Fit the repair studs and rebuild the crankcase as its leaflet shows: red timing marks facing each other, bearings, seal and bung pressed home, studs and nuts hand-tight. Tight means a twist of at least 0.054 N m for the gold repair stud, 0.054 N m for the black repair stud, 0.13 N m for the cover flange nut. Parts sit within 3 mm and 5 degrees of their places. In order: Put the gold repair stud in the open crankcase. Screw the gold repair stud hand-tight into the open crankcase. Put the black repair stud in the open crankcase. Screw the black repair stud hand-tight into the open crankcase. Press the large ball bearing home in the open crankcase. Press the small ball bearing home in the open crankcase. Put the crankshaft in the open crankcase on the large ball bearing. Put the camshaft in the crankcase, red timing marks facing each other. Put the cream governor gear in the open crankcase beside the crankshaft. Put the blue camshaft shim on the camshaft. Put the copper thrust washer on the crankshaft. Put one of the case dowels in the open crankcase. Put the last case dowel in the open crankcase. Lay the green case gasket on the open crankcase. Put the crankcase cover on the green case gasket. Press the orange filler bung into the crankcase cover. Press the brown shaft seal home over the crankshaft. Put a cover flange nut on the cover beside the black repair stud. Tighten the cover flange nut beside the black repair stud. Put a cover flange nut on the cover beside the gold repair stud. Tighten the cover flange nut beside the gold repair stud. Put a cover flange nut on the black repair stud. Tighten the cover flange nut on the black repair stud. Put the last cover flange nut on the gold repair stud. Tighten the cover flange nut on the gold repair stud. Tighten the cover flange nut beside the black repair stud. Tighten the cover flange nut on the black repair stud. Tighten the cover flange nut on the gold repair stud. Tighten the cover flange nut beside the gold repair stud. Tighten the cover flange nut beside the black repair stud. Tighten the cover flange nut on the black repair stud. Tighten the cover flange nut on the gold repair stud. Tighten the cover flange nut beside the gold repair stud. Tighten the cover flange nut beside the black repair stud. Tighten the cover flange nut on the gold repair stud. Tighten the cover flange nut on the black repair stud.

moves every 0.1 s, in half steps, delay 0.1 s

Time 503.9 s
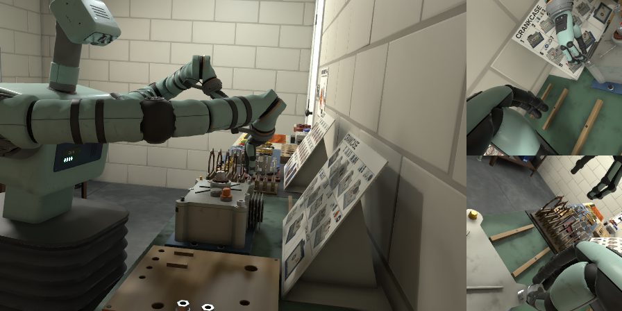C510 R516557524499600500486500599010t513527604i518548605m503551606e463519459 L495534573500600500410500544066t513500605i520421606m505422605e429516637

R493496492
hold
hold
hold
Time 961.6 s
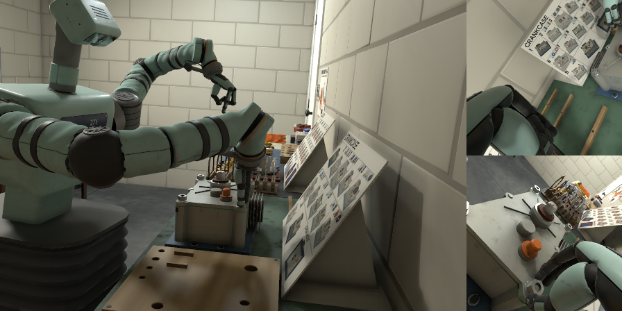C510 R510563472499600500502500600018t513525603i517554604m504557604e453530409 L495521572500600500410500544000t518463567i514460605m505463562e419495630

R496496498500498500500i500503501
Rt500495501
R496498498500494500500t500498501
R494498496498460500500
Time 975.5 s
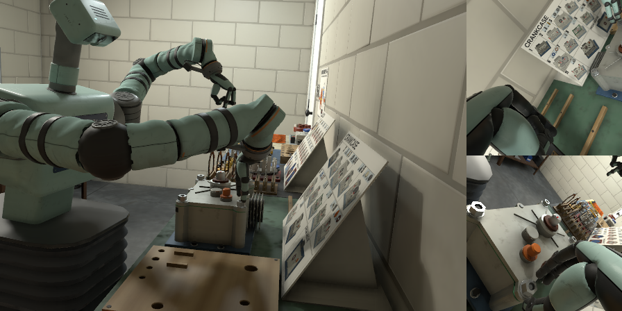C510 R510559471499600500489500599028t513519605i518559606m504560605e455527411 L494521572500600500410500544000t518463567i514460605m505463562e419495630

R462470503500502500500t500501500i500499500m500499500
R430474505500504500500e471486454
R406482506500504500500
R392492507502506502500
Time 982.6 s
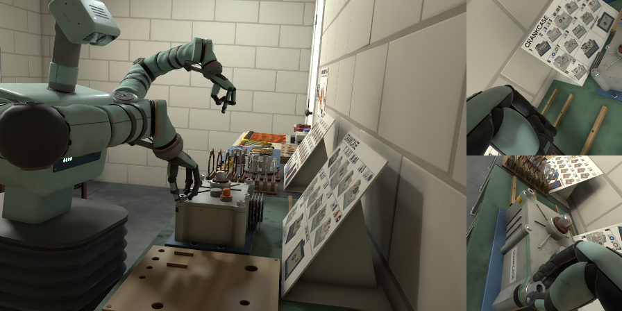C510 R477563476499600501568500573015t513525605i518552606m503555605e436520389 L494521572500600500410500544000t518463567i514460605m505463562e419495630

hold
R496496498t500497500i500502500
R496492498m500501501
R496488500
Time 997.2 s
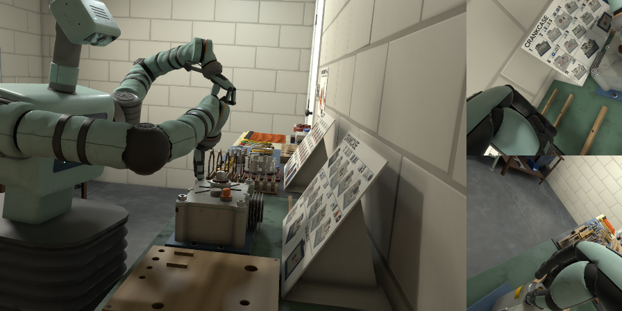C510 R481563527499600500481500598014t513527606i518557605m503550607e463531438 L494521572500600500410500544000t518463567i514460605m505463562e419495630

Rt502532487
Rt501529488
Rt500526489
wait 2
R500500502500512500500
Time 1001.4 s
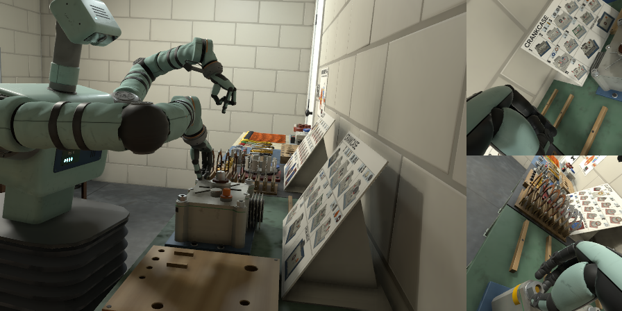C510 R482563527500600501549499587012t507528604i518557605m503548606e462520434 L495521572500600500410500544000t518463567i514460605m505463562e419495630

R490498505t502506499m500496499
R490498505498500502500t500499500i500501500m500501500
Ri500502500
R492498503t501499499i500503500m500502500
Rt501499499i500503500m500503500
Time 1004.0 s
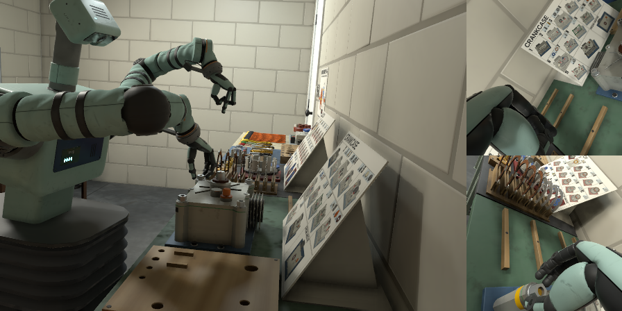C510 R482563528500600501574500567023t513521605i518557605m503557605e462513438 L494521573500600500410500544000t518463567i514460605m505463562e419495630

R498498498
hold
R498498496
hold
R498498496
hold
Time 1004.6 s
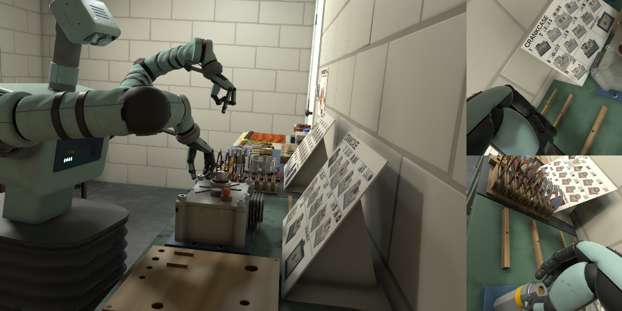C510 R482563528500600501574500567023t513521605i518557605m503557605e462513437 L494521572500600500410500544000t518463567i514460605m505463562e419495630

hold
hold
Rt501513499m500487499
hold
hold
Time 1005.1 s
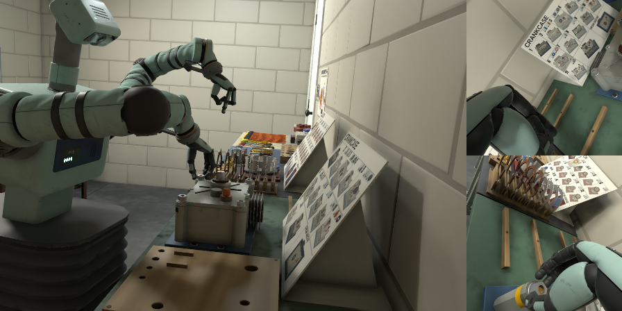C510 R482563528500600501574500567016t513526605i518557605m503552605e462513437 L494521572500600500410500544000t518463567i514460605m505463562e419495630

Rt501511498m501485495
Rt501517496m501484494
hold
Rt501517496
hold
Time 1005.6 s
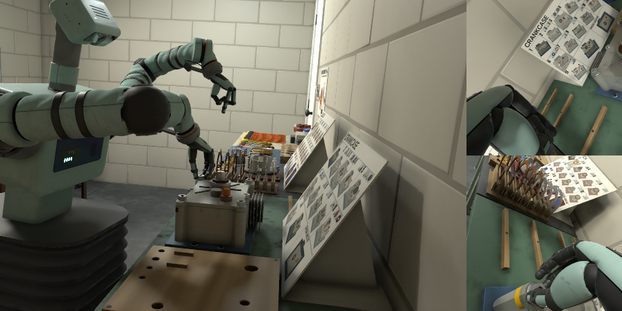C510 R482563528500600501574499567013t513528606i518557605m502551608e462513437 L494521573500600500410500544000t518463567i514460605m505463562e419495630

Rt501516496
hold
R500500498498502500500
hold
hold
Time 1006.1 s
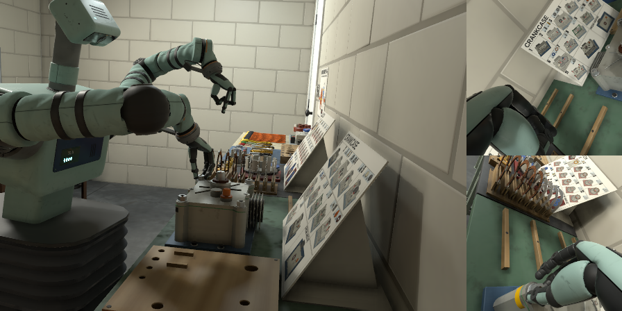C510 R482562528500600500574500567013t513529606i518557605m501551608e462513438 L494521572500600500410500544000t518463567i514460605m505463562e419495630

R500500498500510500500
R500500498500520500500
R500500498500524500500
R500502498500522500500
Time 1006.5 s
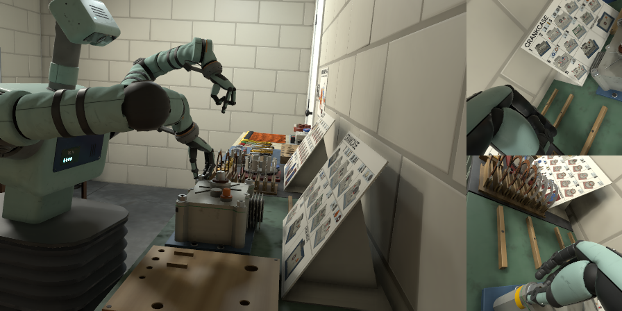C510 R482563528500600500580500560013t513528606i518557605m501551608e462511439 L494521572500600500410500544000t518463567i514460605m505463562e419495630

R500502498500514500500
hold
hold
hold
R496498502500510500500
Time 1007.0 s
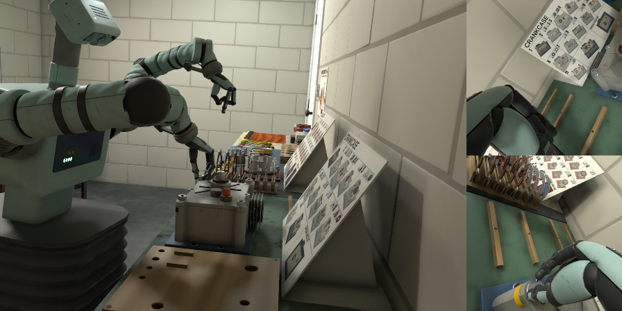C510 R482563528500600500585500553008t514531606i518557605m502547606e462509441 L494521572500600500410500544000t518463567i514460605m505463562e419495630

R496498502500520500500
R498498502500524500500
R498500502500522500500
R498500502500514500500
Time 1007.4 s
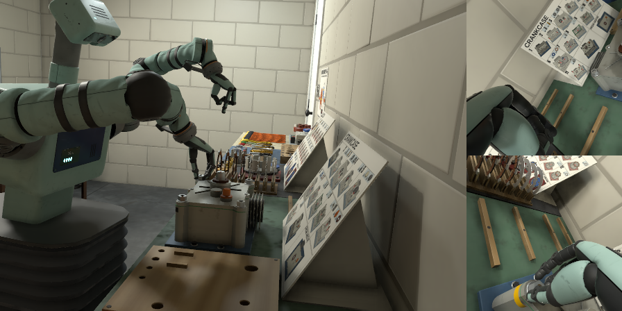C510 R482563528500600500590500543010t513529606i518557605m501547606e462506444 L494521572500600500410500544000t518463567i514460605m505463562e419495630

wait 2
Rt501513497m502491496
Rt500505499m501497499
Rt500501500m500501500
Rt500499500i500502500m500502500
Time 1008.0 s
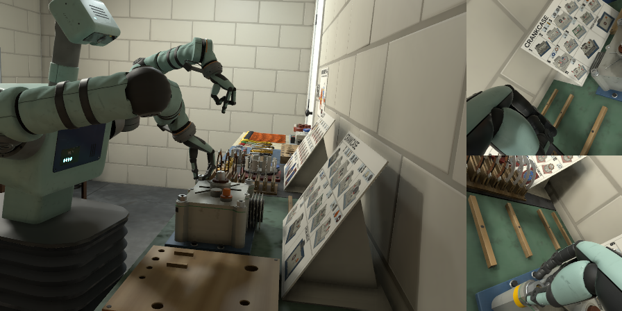C510 R483563528500600500593500537013t513527607i518557605m502547606e462505445 L494521572500600500410500544000t518463567i514460605m505463562e419495630

R496500502i500503500m500502500
Rt500499499i500504500m500503500
R496498502t500495498i500506500m500508500
Rt501490497i500509500m500513500
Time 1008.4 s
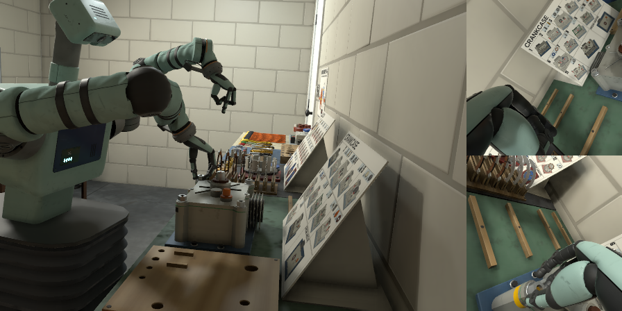C510 R482563528500600500593500537017t512525607i518560605m501549605e462505445 L494521572500600500410500544000t518463567i514460605m505463562e419495630

Rt501493497i500507500m501513499
Rt500497499i500503500m502506499
Rt500501500i500498500m502500500
Ri500496500m501497500
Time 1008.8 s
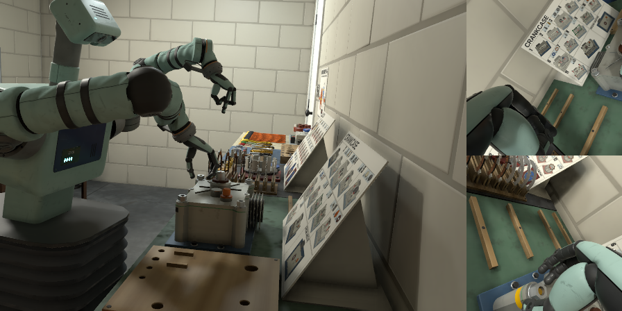C510 R482563528500600500593500537034t513518604i518567605m503561605e462505446 L494521573500600500410500544000t518463567i514460605m505463562e419495630

Rt500502500i500495500
Ri500495500m500498500
Ri500496500
Rt500502500i500499500m500500501
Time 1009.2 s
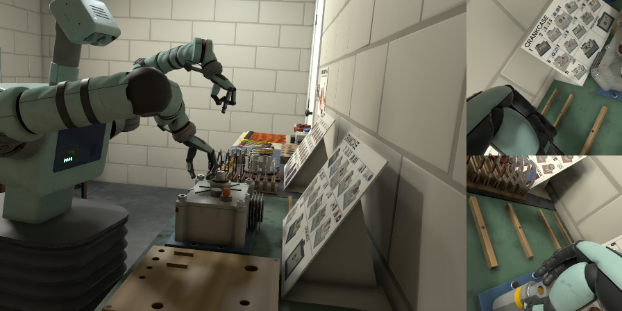C510 R482563528500600500593500537027t513520604i518561605m503558605e462505446 L494521572500600500410500544000t518463567i514460605m505463562e419495630

R498492498t500510498i500495499m500497499
R498486496t500501500i500499500m500499500
R498480496t500498500i500499500m500501500
R496478498
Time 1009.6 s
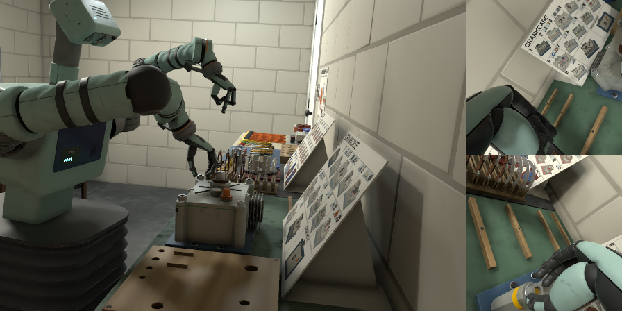C510 R482561528500600500593500537021t513524604i518558605m503557605e461504445 L494521572500600500410500544000t518463567i514460605m505463562e419495630

R496486498
R498494498
hold
hold
R508488497500498500500t500499500i500501500
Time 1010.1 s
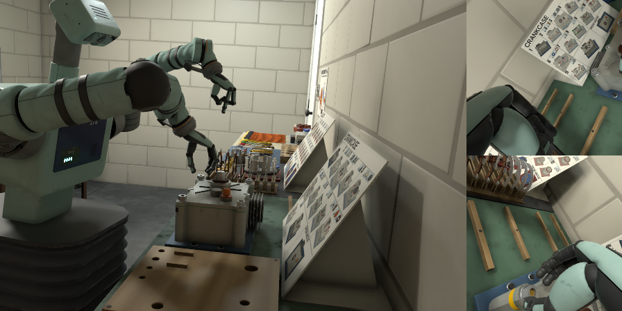C510 R482559528500600500593500537026t513520604i518559605m503559605e461503445 L494521572500600500410500544000t518463567i514460605m505463562e419495630

R522482497500494500500t500504500i500498500m500498500
R552486494502488500500t500500501i500499500m500499500
R582492490502482500500t500505499i500497499m500498499
R597496487500478500500t500499500i500500501m500501500
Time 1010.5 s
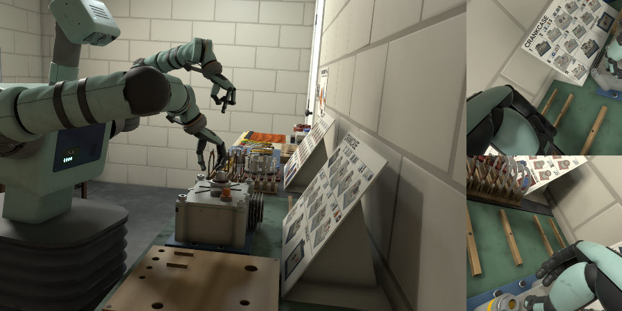C510 R491557527499600501590500543024t513521604i518558605m503558605e461505443 L494521573500600500410500544000t518463567i514460605m505463562e419495630

R599498487500476500500i500501500m500501500
R585502488502480498500
R563504490502486498500
R534508494500492498500
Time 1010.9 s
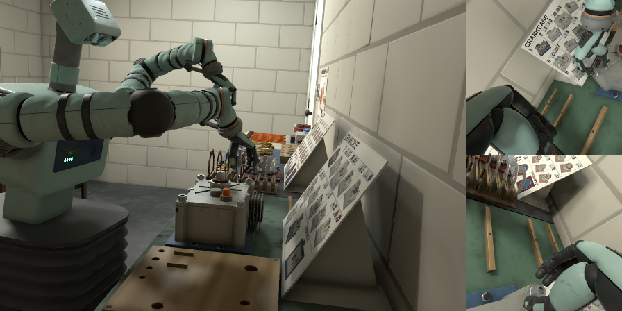C510 R512557525498600500582501557024t513521604i518558605m503558605e463514442 L495521572500600500410500544000t518463567i514460605m505463562e419495630

R510512497
R500508500
hold
hold
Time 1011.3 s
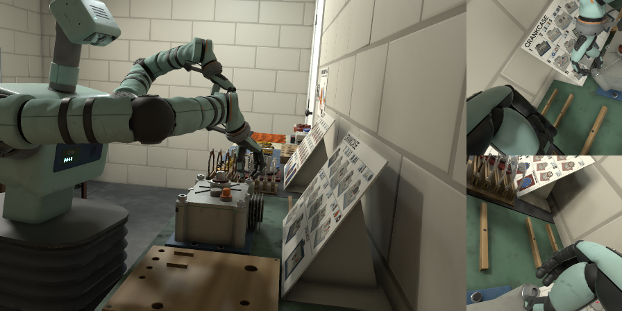C510 R515560524499600500581501559025t513521604i518558605m503558605e464517444 L494521572500600500410500544000t518463567i514460605m505463562e419495630

hold
R496502498500496500500t500501500
R494506498500492500500t500508498i500496499m500498499
R494510498502492498500t500502500i500500501m500499500
R496510498502494498500t501509498i500495499m500497499
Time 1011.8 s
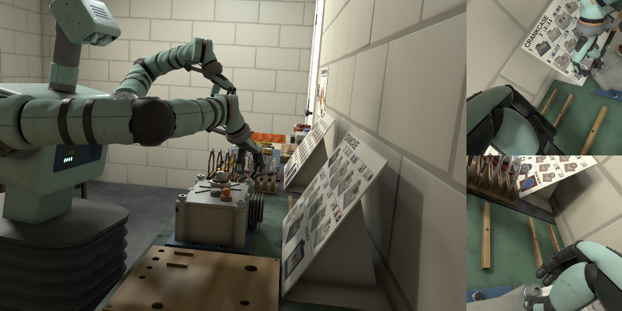C510 R514561524499600500579501561023t513523604i518558605m503558605e464519443 L494521572500600500410500544000t518463567i514460605m505463562e419495630

R496504498500496500500t501513496i499491498m500495499
Rt500496501i500501500m500500501
Rt499492502i500504501
Rt499490502m500503501
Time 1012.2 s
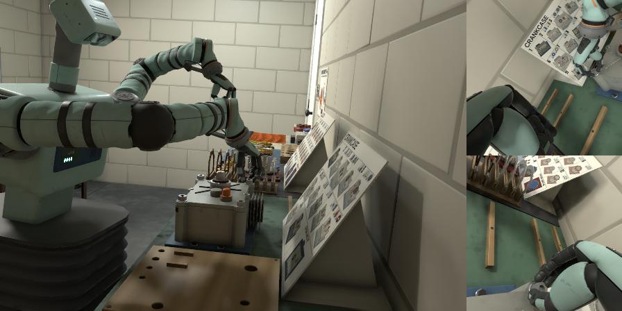C510 R514563524499600500577500564011t513530603i517552604m503555604e464520442 L494521572500600500410500544000t518463567i514460605m505463562e419495630

R498498498t500495501m500501500
R500498498t500499500
R500498500
hold
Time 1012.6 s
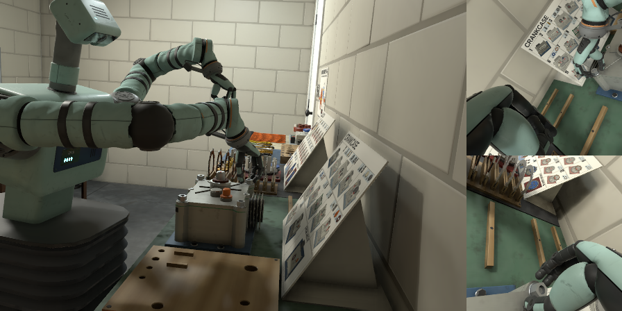C510 R514563524499600500577500564024t513521605i518557605m503557605e464520443 L494521572500600500410500544000t518463567i514460605m505463562e419495630

hold
hold
Rt501513500m500487499
hold
hold
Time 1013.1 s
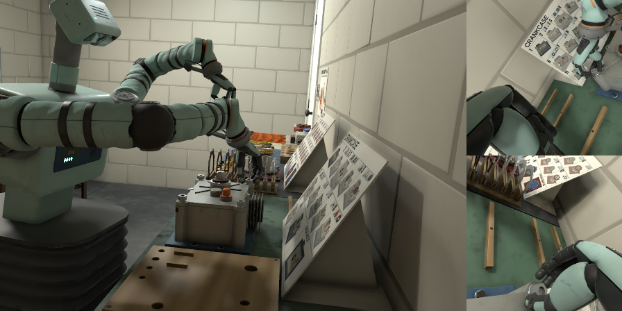C510 R515563525499600500577500564016t513526605i518557605m503552606e464520443 L494521572500600500410500544000t518463567i514460605m505463562e419495630

Rt501511498m501486496
Rt501517495m501484493
Rt502523492m501484493
Rt502526490
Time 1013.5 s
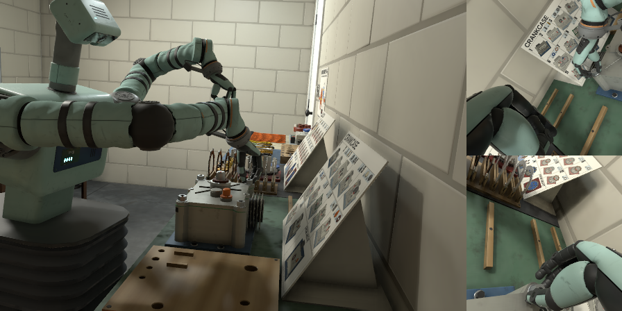C510 R515562525500600500577500564013t513528606i518557605m503551607e464520443 L494521572500600500410500544000t518463567i514460605m505463562e419495630

Rt501528489
Rt500528488m502484493
hold
hold
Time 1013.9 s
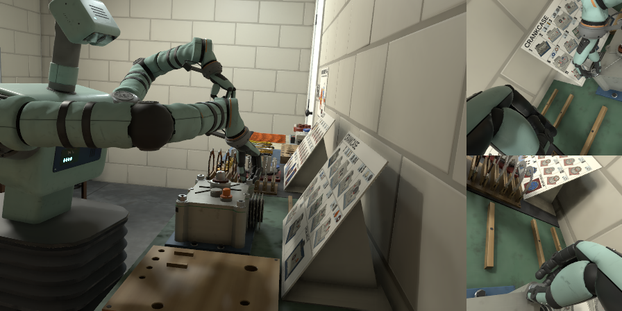C510 R514562525500600501577500564011t514531606i518557605m502552608e464520443 L494521572500600500410500544000t518463567i514460605m505463562e419495630

hold
R500500500500510502500
R500500500500518502500
R500500500500520500500
R500500500500520500500
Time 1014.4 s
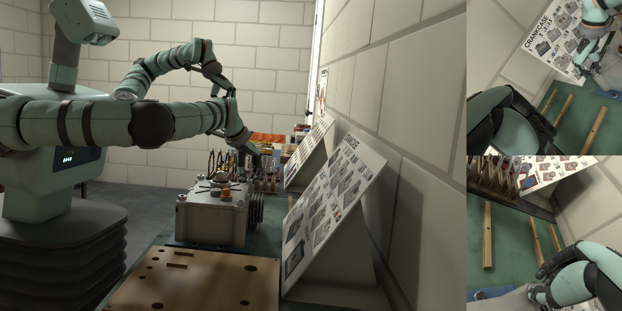C510 R514562525499600501581500559012t514531606i518557605m503553608e464519443 L494521572500600500410500544000t518463567i514460605m505463562e419495630

hold
hold
hold
R502500498500512500500
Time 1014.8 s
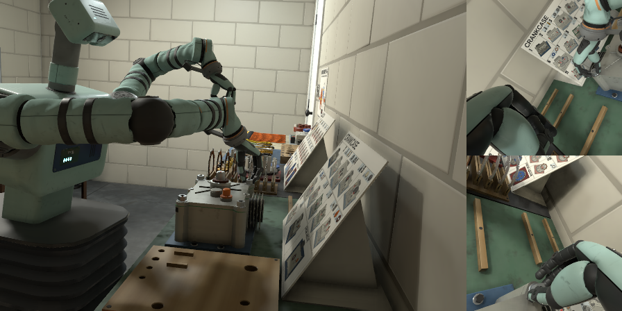C510 R514562525500600501585500552012t513531606i518557605m503553608e464518444 L494521572500600500410500544000t518463567i514460605m505463562e419495630

R502502500500520500500
R502502500498522502500
R502502498500520502500
R502502498500512500500
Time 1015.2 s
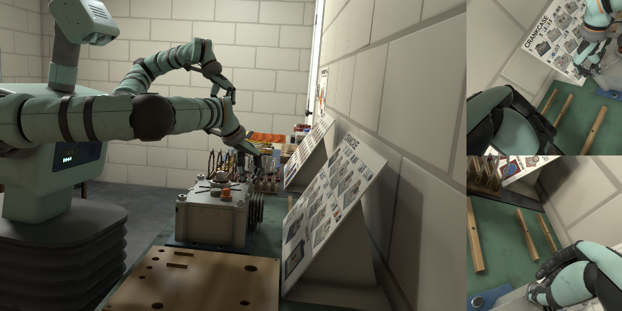C510 R514562525500600501591500542012t512530606i518557605m503553608e464516446 L494521572500600500410500544000t518463567i514460605m505463562e419495630

hold
hold
R502500496500502502500t499504498m500486494
Rt499501500m500495499
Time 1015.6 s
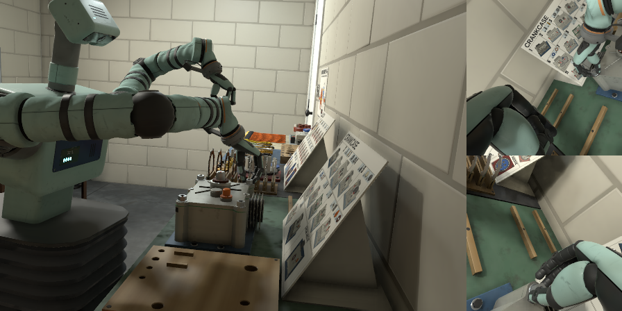C510 R514562525500600501593499538013t511530606i518557605m503553608e464516447 L494521572500600500410500544000t518463567i514460605m505463562e419495630

R502496496t501500500m500501500
R498492496t500501500i500502500
R498486496t500501499i500503500m500504500
R498480498t499500499i500504500m500504500
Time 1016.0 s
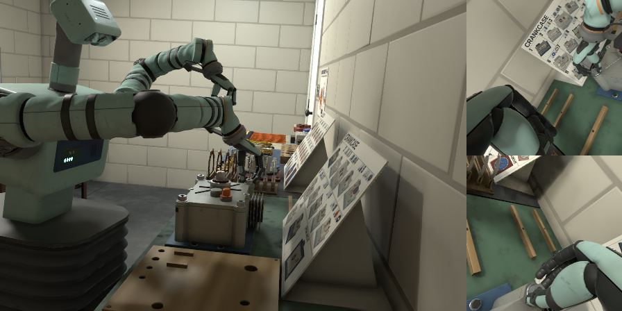C510 R515562525499600501593500537017t512526606i518558605m503554608e464515447 L495521572500600500410500544000t518463567i514460605m505463562e419495630

Rt500495499i500506500m500507499
Rt500490499i500509500m500507498
Rt501492499i500506500m500504498
Ri500502500m500501498
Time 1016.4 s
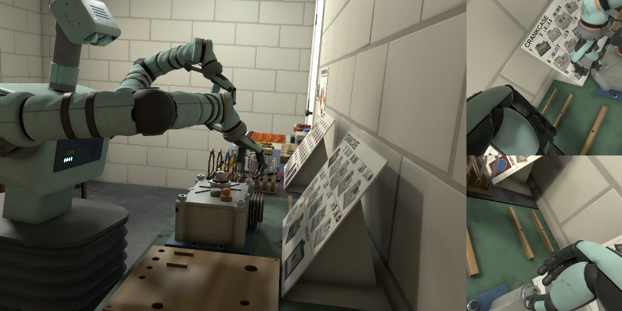C510 R515560525499600501593500537030t512521605i518566605m503561607e463514447 L494521573500600500410500544000t518463567i514460605m505463562e419495630

R496496498500498500500t501502500i500497500m500496499
R496500498500488500500i500491500
R496506498500478500500t501506499i500498500m500498499
R496510496500476500500t502518495i500490498m501494498
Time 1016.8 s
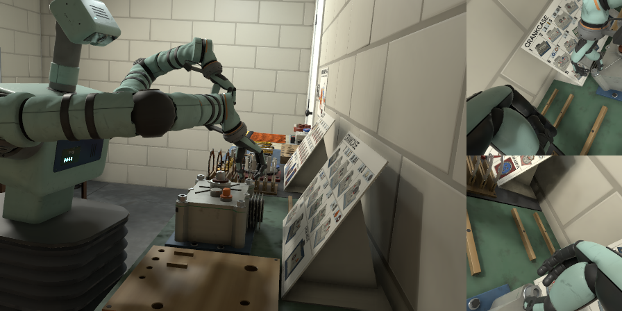C510 R515561525499600500590501543026t513521605i518562605m503558605e463515446 L494521572500600500410500544000t518463567i514460605m505463562e419495630

R498512496500476500500t500500499i500497500m500499500
R498508498500484500500t500503499i500496500m500499500
Rt499493502m500502501
hold
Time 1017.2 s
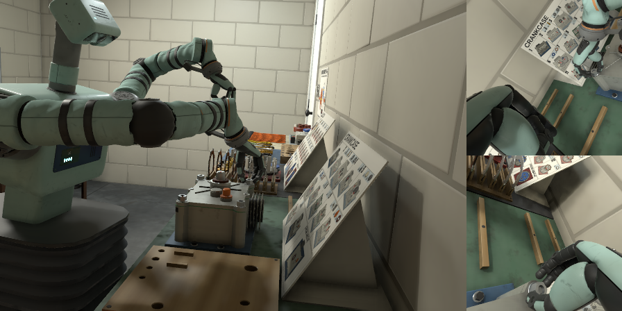C510 R515563524499600500583501555018t513526603i518558605m503556605e464519444 L494521572500600500410500544000t518463567i514460605m505463562e419495630

hold
hold
Rt500499500
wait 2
Rt501513499m500487498
hold
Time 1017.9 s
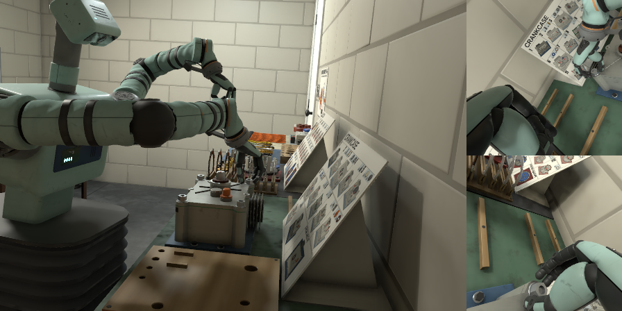C510 R515563525499600500583501555023t513522605i518557605m504557605e464519444 L494521572500600500410500544000t518463567i514460605m505463562e419495630

Rm500489499
Rt501512498m500486496
Rt501518496m501485496
Rt502524493m501485495
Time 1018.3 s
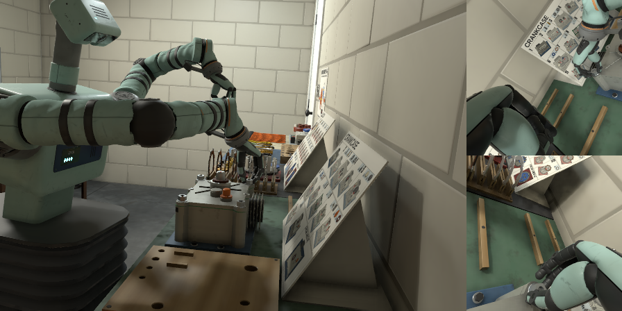C510 R515563525499600500583501555014t513528605i518557605m503551607e464519444 L494521573500600500410500544000t518463567i514460605m505463562e419495630

Rt502529489
Rt501530487
Rt500528488
hold
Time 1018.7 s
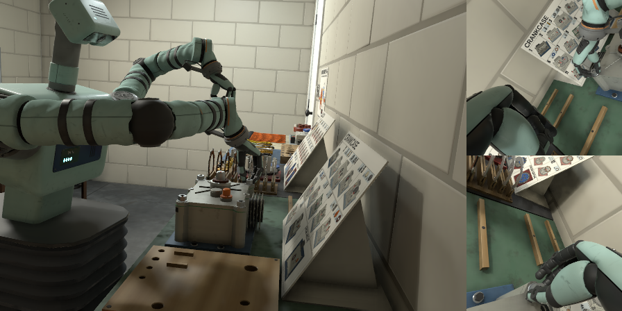C510 R514562525500600500583500555012t514530606i518557605m503552608e464519444 L494521572500600500410500544000t518463567i514460605m505463562e419495630

hold
R500502500500512500500
R500502500500524500500
R502502500500528502500
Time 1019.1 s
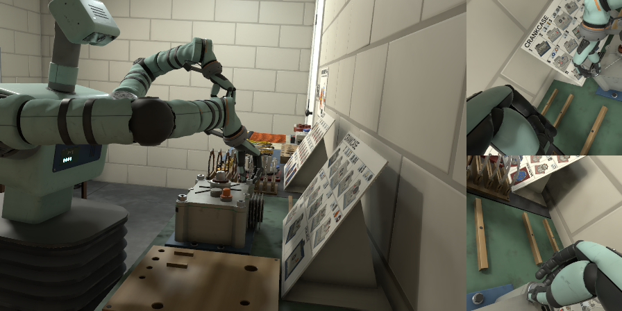C510 R514562525500600501586500550012t513530606i518557605m502553608e464518444 L494521572500600500410500544000t518463567i514460605m505463562e419495630

R502502500500526502500
R502502498500518500500
hold
hold
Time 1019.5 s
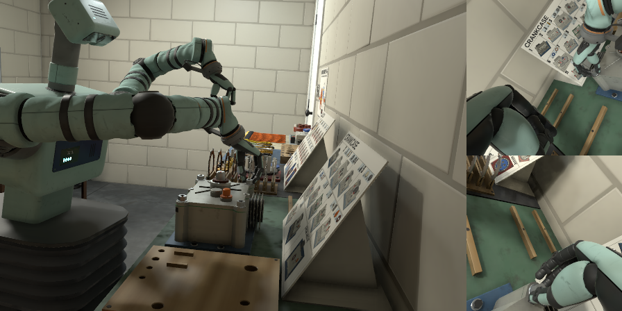C510 R514562525500600501593499537013t510530606i518557605m503553609e464516447 L494521572500600500410500544000t518463567i514460605m505463562e419495630

R502502498498510502500
R502502498498518502500
R502502498500522502500
R502502498500522500500
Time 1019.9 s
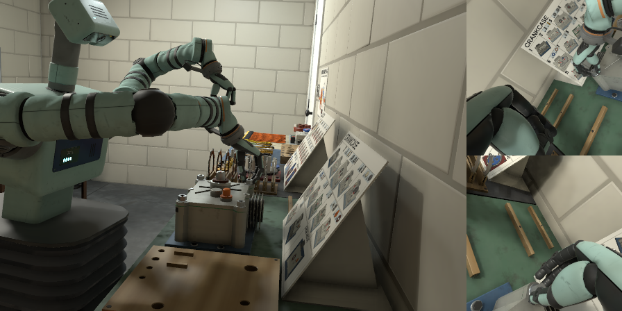C510 R514562525500600501596500529013t510530606i518557605m503554609e463515448 L494521573500600500410500544000t518463567i514460605m505463562e419495630

R502502496
hold
R502502496500502502500
hold
R502502496500504502500
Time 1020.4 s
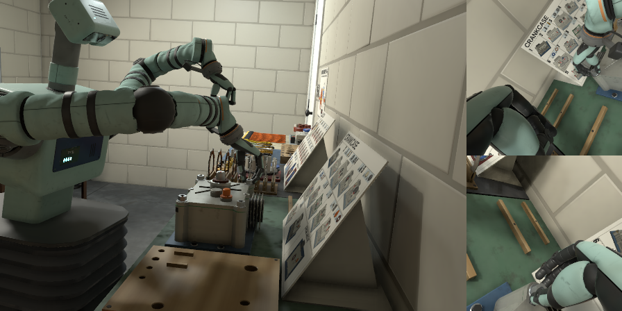C510 R515562525500600501597500522013t509530606i518557605m503554609e463514450 L494521573500600500410500544000t518463567i514460605m505463562e419495630

R502502496500508502500
R502502496500514500500
R502502496498518500500
R502502496498516502500
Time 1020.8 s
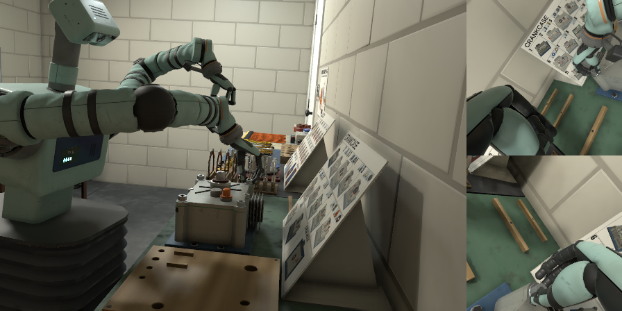C510 R515562525501600501599499516013t508530606i518557605m503554609e463513451 L494521573500600500410500544000t518463567i514460605m505463562e419495630

R502502496500510502500
hold
hold
hold
Rt502505498m500486495
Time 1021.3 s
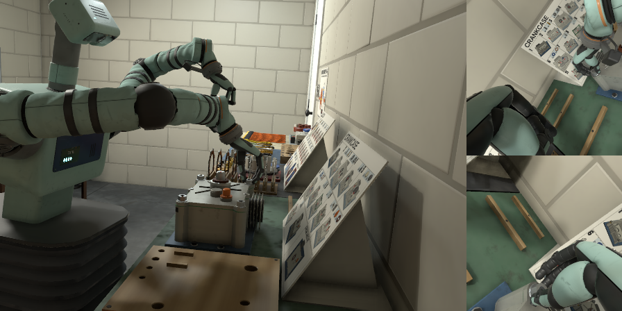C510 R515562525500600501599500510013t507530606i518557605m503554609e463512453 L494521573500600500410500544000t518463567i514460605m505463562e420495630

R502500494t501502500m500495499
R502498494t500501500i500501500m500501500
R498494494t500501500i500502500m501503500
R496486498t500498499i500504500m500506500
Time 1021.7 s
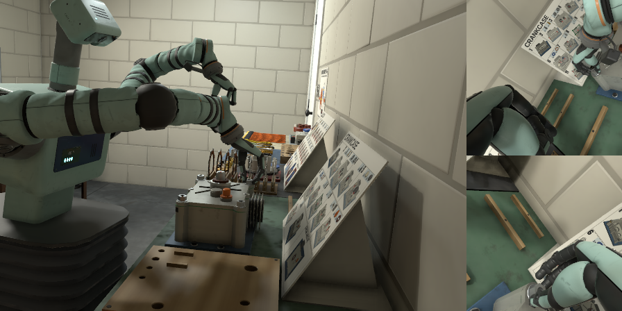C510 R515562525500600501600500510015t508528606i518557605m503552608e463512453 L495521572500600500410500544000t518463567i514460605m505463562e419495630

R496480500t501496499i500505500m500506499
R498484500t502491498i500507500m500506498
Rt503490499i500509500m500506498
Rt503493499i500506500m500503498
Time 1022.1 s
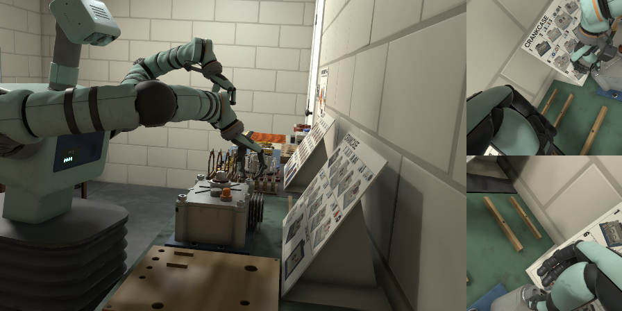C510 R515560525500600501600500510026t509523605i518564605m503559607e463511453 L494521573500600500410500544000t518463567i514460605m505463562e419495630

Rt503497500i500502500m500500499
R496496496t502502500i500497500m500497499
R496484496i500495500
R495474490500496500500t501502500
